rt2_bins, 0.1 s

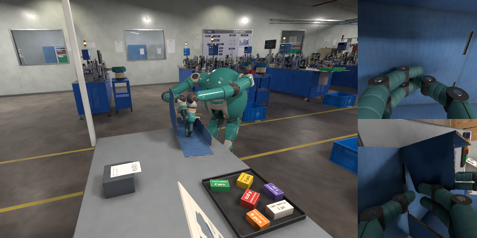R 574 -12 833, 57 59 -57, 39 41 82, 4, tips 0 -11 146, 12 9 146, -12 11 147. L 713 101 817, 18 -1 -98, 67 73 12, 0, tips 0 1 142, 12 0 143, -12 -1 145. Base. Camera 1604 712 1304, -75 -58 -33, -60 80 -3

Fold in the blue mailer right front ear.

0 130 132 128 128 128 128 246 128 128 128 128 128 128 128 128 128 128 128 128 128 128 128 255 128 128 128 128 128 128 128 128 128 128 128 128
